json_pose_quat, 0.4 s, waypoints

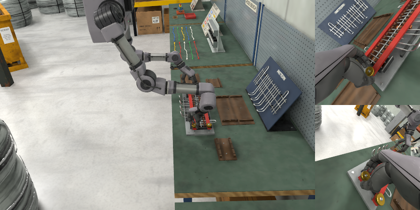R 426 -214 66, 1 1 -100, -46 89 0, 35, tips 15 22 124, 23 72 125, 5 73 125, -11 41 63, -27 38 57. L 418 251 67, -1 -1 -100, -93 38 0, 36, tips 15 -21 124, 23 -73 125, 5 -72 125, -11 -40 65, -27 -38 59. Base. Camera 341 -1437 955, -8 85 -52, 100 5 -7
{"right": {"position": [0.426, -0.214, 0.066], "rotation": [0.004, -0.238, 0.971, 0.002], "gripper": 0.035, "thumb": [0.015, 0.022, 0.124], "index": [0.023, 0.072, 0.125], "middle": [0.005, 0.073, 0.125], "ring": [-0.011, 0.041, 0.063], "little": [-0.027, 0.038, 0.057]}, "left": {"position": [0.418, 0.251, 0.067], "rotation": [0.006, 0.557, -0.831, 0.002], "gripper": 0.036, "thumb": [0.015, -0.021, 0.124], "index": [0.023, -0.073, 0.125], "middle": [0.005, -0.072, 0.125], "ring": [-0.011, -0.040, 0.065], "little": [-0.027, -0.038, 0.059]}, "base": [0.000, 0.000, 0.000]}

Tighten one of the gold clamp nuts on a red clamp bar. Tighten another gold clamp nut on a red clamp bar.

{"right": {"position": [0.426, -0.214, 0.063], "rotation": [0.001, -0.477, 0.879, 0.000], "gripper": 0.023, "thumb": [0.015, 0.029, 0.124], "index": [0.023, 0.066, 0.125], "middle": [0.005, 0.066, 0.125], "ring": [-0.012, 0.040, 0.066], "little": [-0.027, 0.038, 0.059]}, "left": {"position": [0.418, 0.250, 0.063], "rotation": [0.002, 0.749, -0.662, -0.001], "gripper": 0.025, "thumb": [0.015, -0.028, 0.124], "index": [0.023, -0.067, 0.125], "middle": [0.005, -0.064, 0.125]}}
